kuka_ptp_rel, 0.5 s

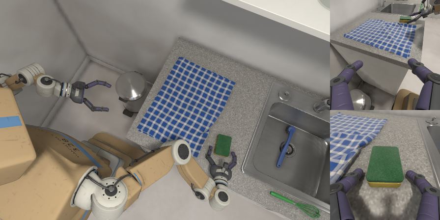R joints 57 18 127 84 -36 -113 -5, 363 -588 928, 86 16 -49, 18 -98 0, 88, tips 0 -53 146, 0 52 147. L joints 32 23 -43 130 -59 -39 163, 336 -27 1055, 37 -80 -47, -91 -42 0, 92, tips 0 55 146, 0 -54 147. Torso joints 582. Camera 142 -389 1956, 27 12 -96, 43 -90 1

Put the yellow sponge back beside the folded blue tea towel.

R: PTP_REL {A1 -2.88, A2 -3.09, A3 -7.86, A4 2.11, A5 19.70, A6 1.24, A7 -12.33}
R: GRIP(88.9)
L: PTP_REL {A1 -0.26, A2 0.01, A3 0.06, A4 -0.20, A5 0.16, A6 0.12, A7 -0.33}
L: GRIP(92.4)
SET_torso({t1 30.7})
